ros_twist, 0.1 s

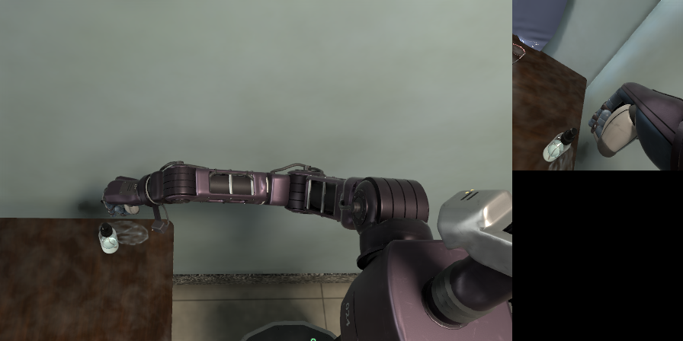R 516 -320 208, 23 3 -97, 94 -26 21, 0, tips 18 37 67, 15 40 105, 5 37 63, -8 34 55, -19 32 51. Camera 396 165 1259, -15 -49 -86, -99 6 15

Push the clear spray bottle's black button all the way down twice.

finished: true
